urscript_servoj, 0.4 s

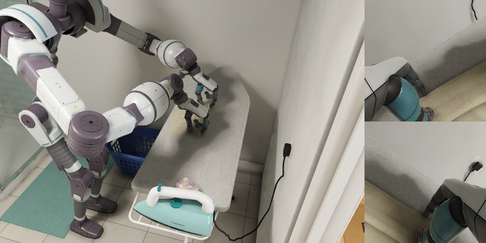R joints 85 34 -86 111 32 -79 79, 680 -2 904, 1 0 -100, 100 3 1, 15, tips 21 33 153, 23 83 155, 9 55 93. L joints 50 47 -42 116 28 -79 51, 674 227 903, 0 0 -100, -100 -6 0, 15, tips 21 -33 153, 23 -83 154, 9 -55 93. Torso joints 512. Camera 911 -1093 1755, -22 78 -59, 96 27 1
servoj([1.4752, 0.5888, -1.5045, 1.9286, 0.5500, -1.3818, 1.3796]) # right
rq_move(223) # right
set_thumb([0.021, 0.033, 0.153]) # right
set_index([0.023, 0.083, 0.155]) # right
set_middle([0.009, 0.055, 0.093]) # right
servoj([0.8709, 0.8284, -0.7329, 2.0274, 0.4907, -1.3854, 0.8927]) # left
rq_move(223) # left
set_thumb([0.021, -0.033, 0.153]) # left
set_index([0.023, -0.083, 0.154]) # left
set_middle([0.009, -0.055, 0.093]) # left
set_torso([0.512])

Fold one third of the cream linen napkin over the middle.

servoj([1.4643, 0.5865, -1.5074, 1.9192, 0.5385, -1.3722, 1.3796]) # right
set_index([0.022, 0.083, 0.155]) # right
set_middle([0.009, 0.055, 0.092]) # right
servoj([0.8637, 0.8248, -0.7364, 2.0160, 0.4814, -1.3710, 0.8910]) # left
set_thumb([0.022, -0.033, 0.153]) # left
set_middle([0.009, -0.055, 0.092]) # left
